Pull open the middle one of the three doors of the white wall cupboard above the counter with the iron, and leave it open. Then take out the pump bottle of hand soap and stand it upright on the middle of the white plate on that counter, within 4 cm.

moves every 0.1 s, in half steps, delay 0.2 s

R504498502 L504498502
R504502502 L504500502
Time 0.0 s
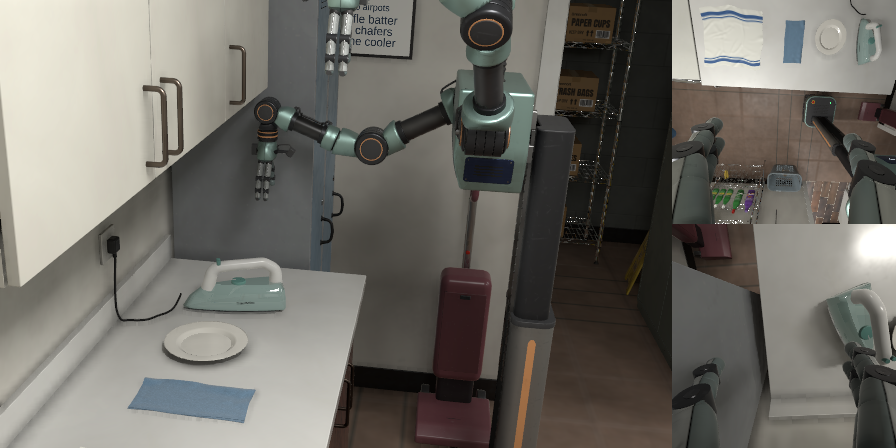C519 R454671806500600500488500401126t500425646i512574647m488574647e531632798 L505547607501600499512500599126t500575645i512426647m488426647e573526627

R504508502e497506501 L503508503e495510502
R504520502e497520501 L505520504e497522503
R504532502e497532501 L505530504e494534504
R502540501e497538501 L504538502e495540502
R502548501e498540499 L504548502e499544497
R502550501e500542500 L504552502e502546496
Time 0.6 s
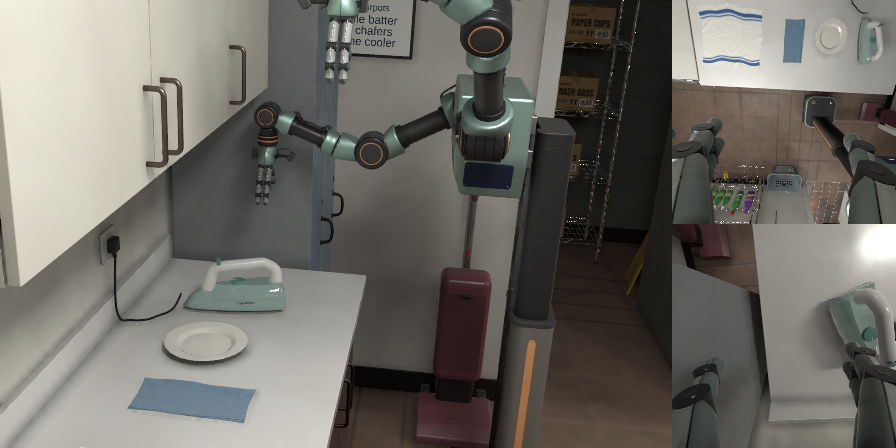C519 R454676807500600500488500401126t500425646i512574647m488574647e531639798 L505552607501600500512500599126t500575645i512426647m488426647e573532626

R504548502e500542500 L504548502e499544497
R504540502e497540501 L506540502e495542502
R504540502e497540501 L505540504e495542502
R504538502e497540501 L505540504e494542504
R504542502e497540501 L503542503e495544502
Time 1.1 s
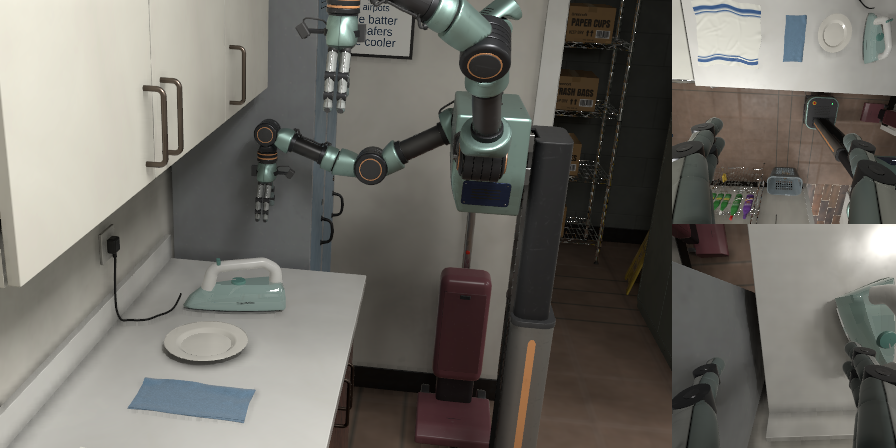C519 R454689806500600500488500401126t500425646i512574647m488574647e531650797 L505565607500600500512500599126t500575645i512426647m488426647e574544626

R502542501e497540501 L504542502e495544502
R502544501e497542501 L504544502e495544502
R504542502e497542501 L504542502e495544502
R504544502e499542502 L503542503e495544502
R503540503e497540501 L503538503e494542504
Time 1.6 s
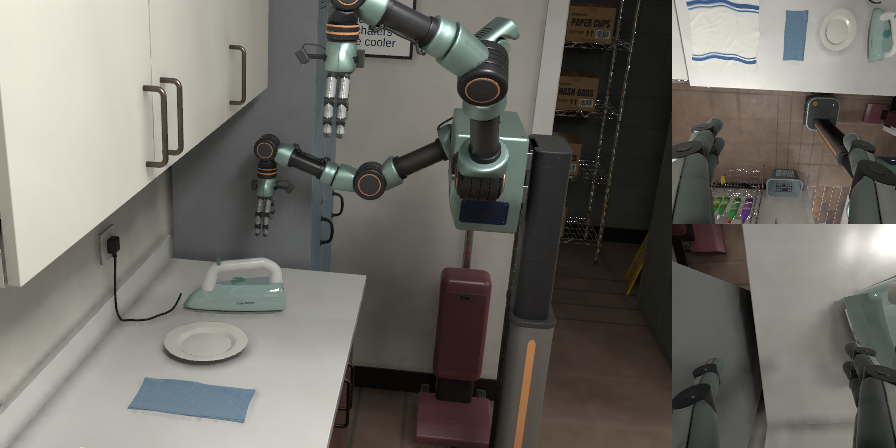C519 R454700806500600500488500401126t500425646i512574647m488574647e531662797 L505577607501600500512500599126t500575645i512426647m488426647e574556626

R503540503e497538501 L503540503e497542503
R504540502e497538501 L504540502e497542501
R504540502e498540499 L506538502e497542503
R502540501e498540499 L506538502e495542502
R502540501e497540501 L504540502e495544502
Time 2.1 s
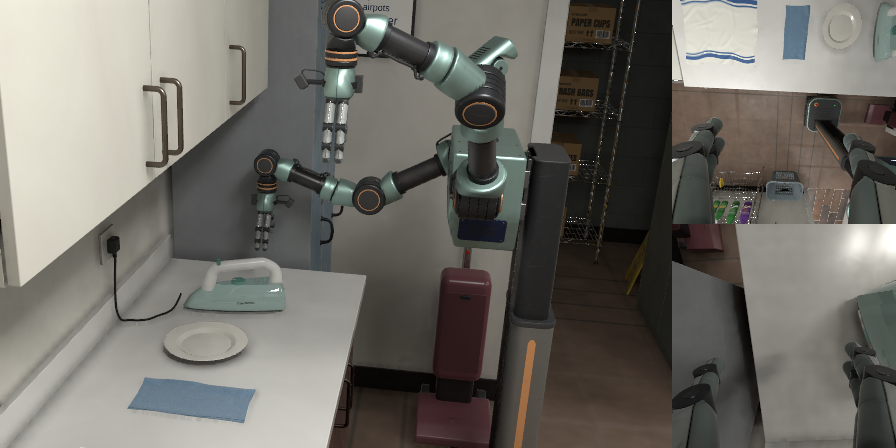C519 R454712807500600500488500401126t500425646i512574647m488574647e531673797 L504588607501600500512500599126t500575645i512426647m488426647e573567626

R502538501e498538499 L503540503e495542502
R504536502e497538501 L503536503e493540506
R504528502e497536501 L504528502e490538509
R504516502e497522501 L504514502e491524507
Le494510504
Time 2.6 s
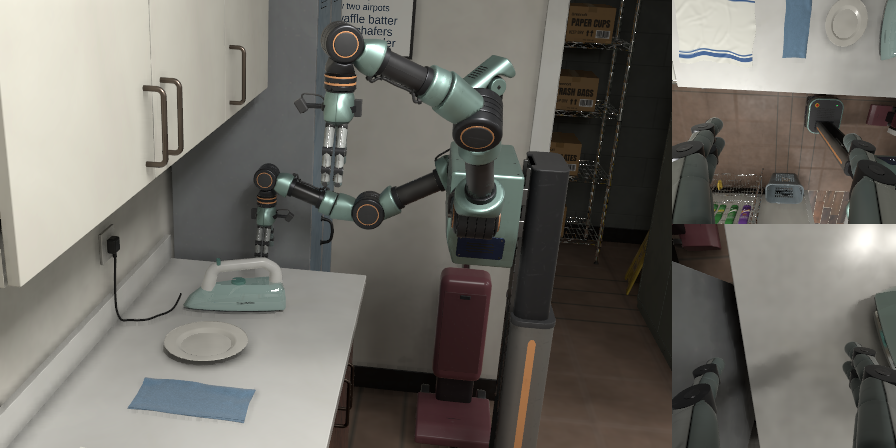C519 R454722806500600500488500401126t500425646i512574647m488574647e531684798 L505599607501600500512500599126t500575645i512426647m488426647e573578626

hold
hold
L504500502
R502500501
L504500500t500498501i500501501m500501501
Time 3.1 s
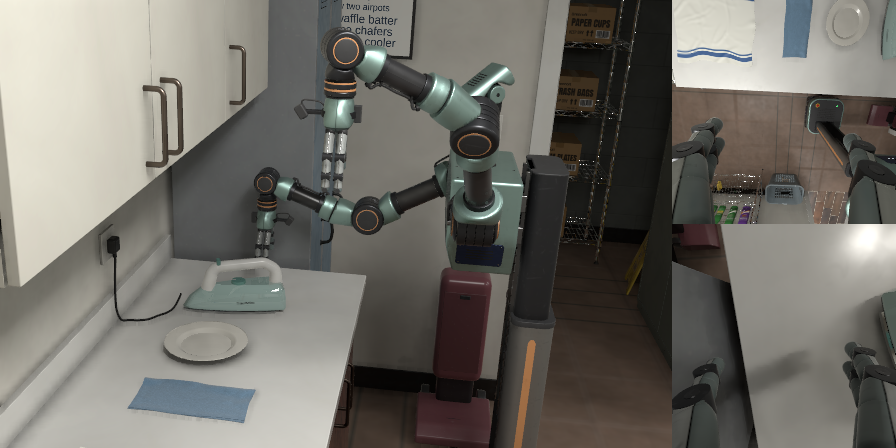C519 R454723807500600500488500401126t500425646i512574647m488574647e531685798 L505600607501600500512500599126t500575645i512426647m488426647e572579627

L515502491500498504500t500499500i500501500m500501500
L527504477502496510500t500495500i500505500m500505500
L544512458504496517500
L556520446505494524500t500492500i500508500m500508500
L552528444506496531500t500490500i500511500m500511500
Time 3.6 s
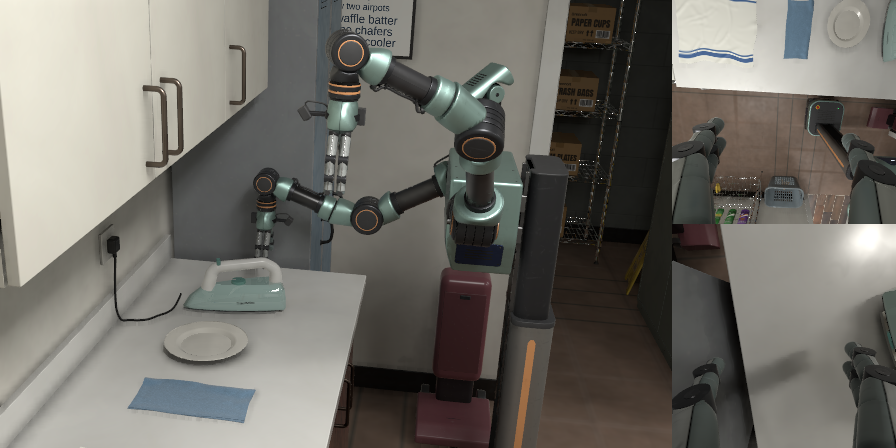C519 R454724807500600500488500401126t500425646i512574647m488574647e531685797 L508601604496600500510500599125t500571646i512430647m488430647e580582620

L539532454507498535500t500494502i500504501m500504501
L520528474504500536500t500501499i500501499m500501499
L503518493501502538500t500495499i500507499m500507499
L493502510498504536500t500492499i500510499m500510499
L488492519498504536500t500490500i500511500m500511500
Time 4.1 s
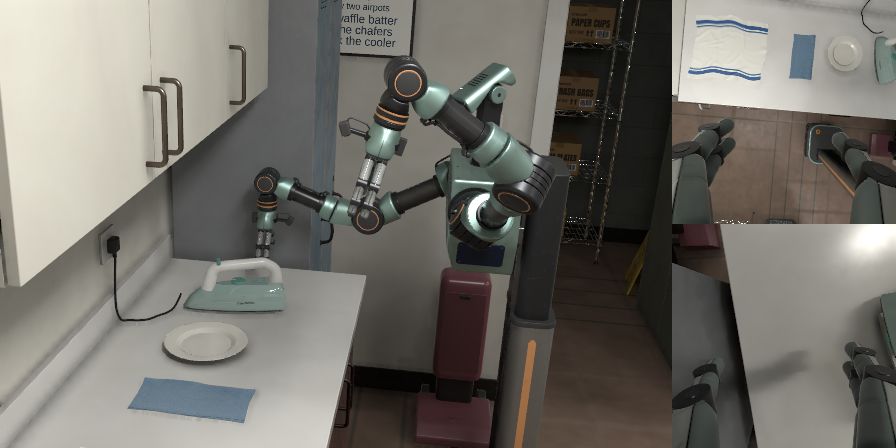C519 R455723806500600500488500401126t500425646i512574647m488574647e531685798 L516608592466594505509498600109t500564646i512438647m488438647e596607601

L489484521498504536500t500492500i500512500m500512500
L490482518497504532500t500494500i500512500m500512500
L494484515497502523500t500494500i500511500m500511500
L494488513499502513500t500493500i500505500m500505500
L499492508t500492500i500504500m500504500
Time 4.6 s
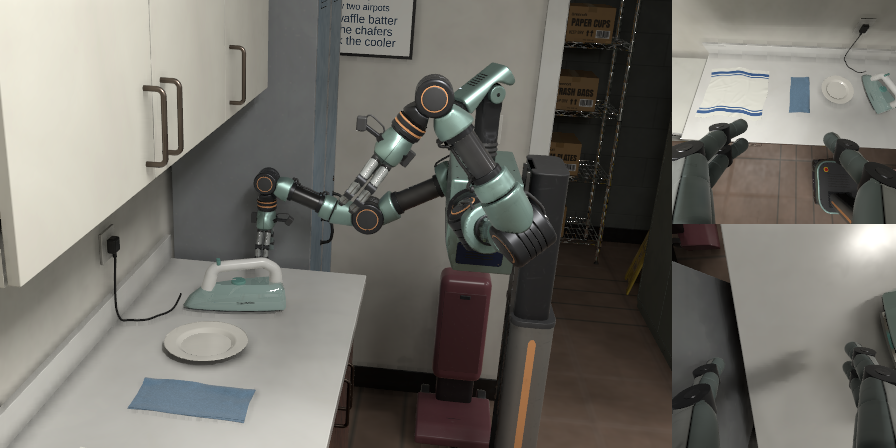C519 R454723807500600500488500401126t500425646i512574647m488574647e531685798 L512605596439579504512504599078t500551646i512456647m488456647e592625593

Lt500491500
Lt500497500i500506500m500506500
L506498502499500502500t500485498i500515498m500515498
Lt500495499i500503500m500503500
Lt500501500i500496501m500496501
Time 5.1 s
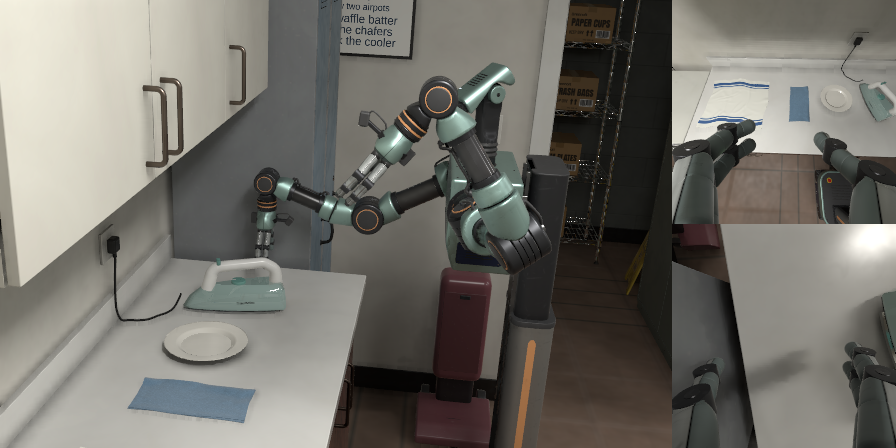C519 R454724807500600500488500401126t500425646i512574647m488574647e531685798 L511604597437577504512504599060t500541646i512464647m488464647e592626593

Lt500505501i500492501m500492501
hold
Lt500501500
L498496499501500503500
L490490493503502508500
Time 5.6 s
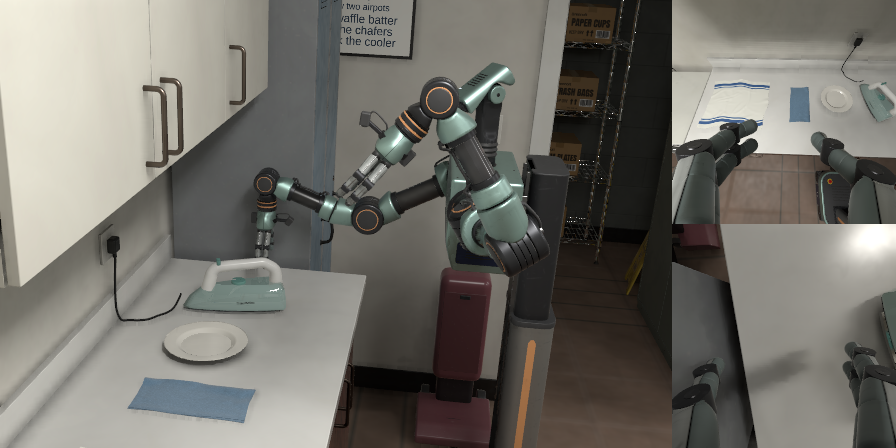C519 R454724806500600500488500401126t500425646i512574647m488574647e531685798 L511604597436577504512505599059t500539646i512463647m488463647e591626593

L480482487506504518500
L468474478506504527500
L458466471507504534500
L449458467508504538500
L442450469511504541500
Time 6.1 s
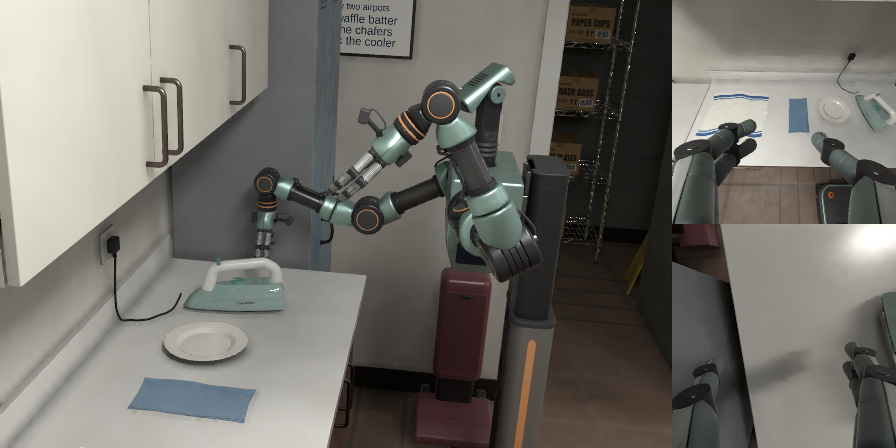C519 R454723806500600500488500401126t500425646i512574647m488574647e531685798 L505600593426567509514503599060t500539646i512462647m488462647e584632592

L437444469510504543500e437526506
L437440473508502543500e428524511
L435436479508502543500
L436436488508502538500
L440438494505502535500
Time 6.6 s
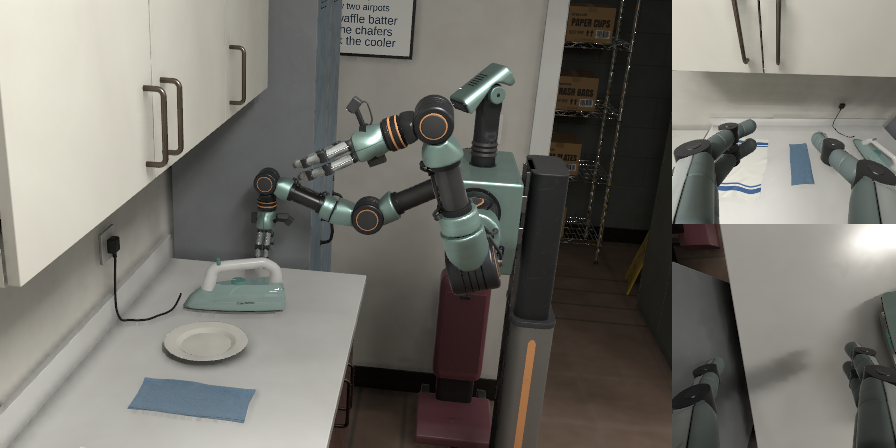C519 R454723806500600500488500401126t500425646i512574647m488574647e531685798 L490588585409538516517500598060t500539646i512462647m488462647e569639593

L450442500503500529500
L462448503503498523500
L473460506502498516500
L482472506502500512500
L494484504499500506500
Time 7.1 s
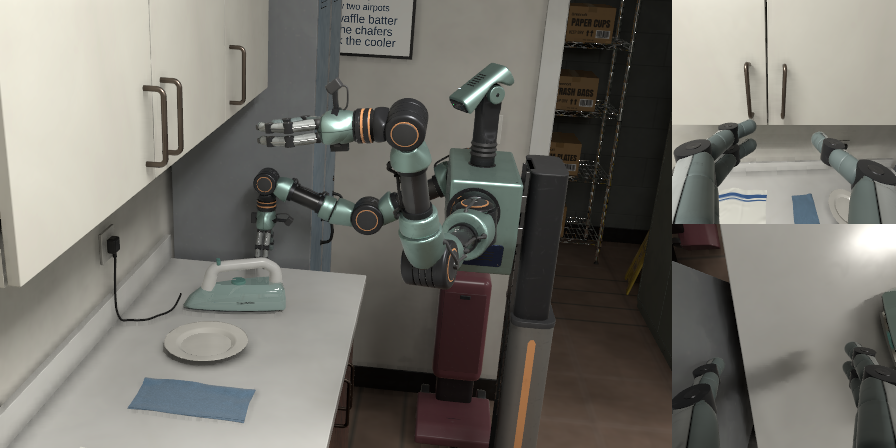C519 R454724806500600500488500401126t500425646i512574647m488574647e531685798 L474571583402509519519501598060t500539646i512462647m488462647e549638600

hold
hold
hold
L503498503
hold
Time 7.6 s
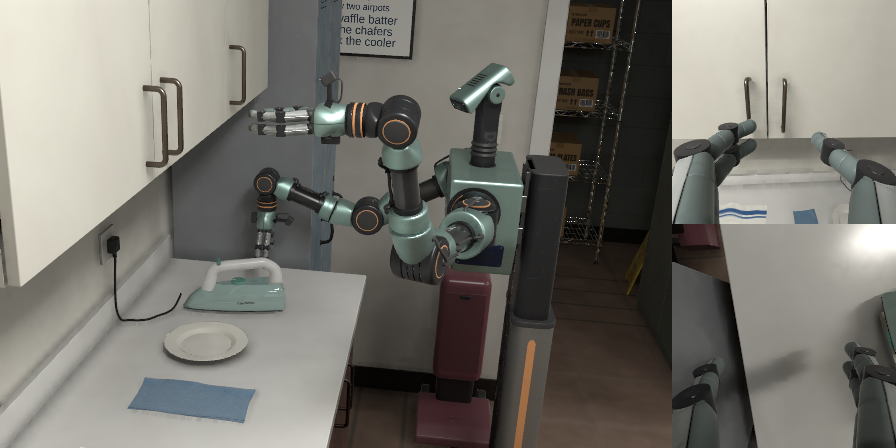C519 R454724806500600500488500401126t500425646i512574647m488574647e531685798 L472569583402505519519502598060t500539646i512462647m488462647e548638601

L505496504
L507496505
hold
hold
hold
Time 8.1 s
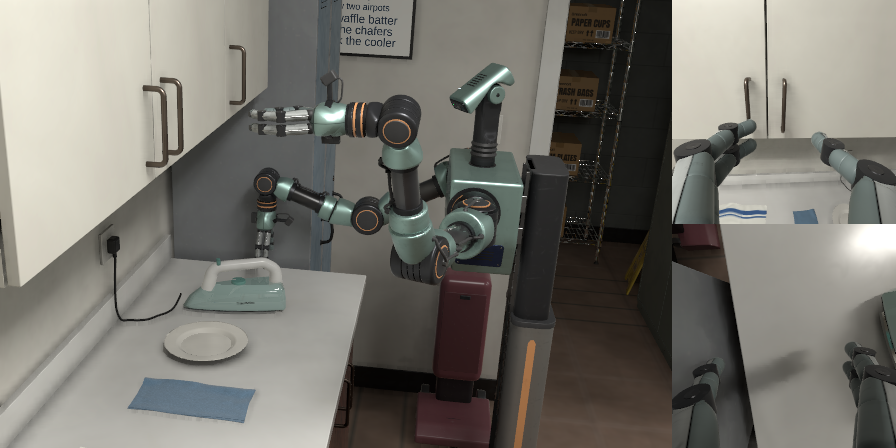C519 R454724806500600500488500401126t500425646i512574647m488574647e531685798 L473569584402506518519502598060t500539646i512462647m488462647e548638601

L491496505
L477494508500502500500
L456492512
L435490514501504498500
L423488517501504498500
